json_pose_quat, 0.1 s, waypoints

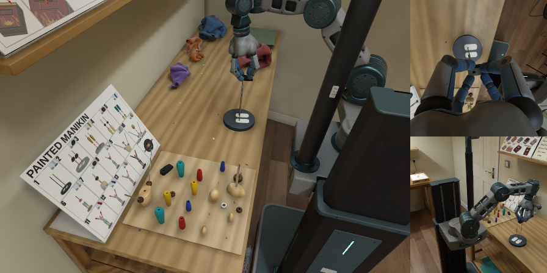R 272 410 223, 0 -20 -98, -55 -82 17, 24, tips 0 -23 156, 16 0 152, 0 20 155, -27 0 157. Base. Camera -670 307 758, 70 20 -68, 28 -96 0
{"arm": {"position": [0.272, 0.410, 0.223], "rotation": [0.096, 0.953, -0.287, 0.027], "gripper": 0.024, "thumb": [0.000, -0.023, 0.156], "index": [0.016, 0.000, 0.152], "middle": [0.000, 0.020, 0.155], "ring": [-0.027, 0.000, 0.157]}, "base": [0.000, 0.000, 0.000]}

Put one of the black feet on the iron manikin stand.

{"arm": {"position": [0.272, 0.410, 0.219], "rotation": [0.090, 0.953, -0.287, 0.025], "gripper": 0.009, "thumb": [0.000, -0.016, 0.153], "index": [0.015, 0.000, 0.152], "middle": [-0.003, 0.019, 0.155], "ring": [-0.014, -0.005, 0.152]}, "base": [0.000, 0.000, -0.001]}
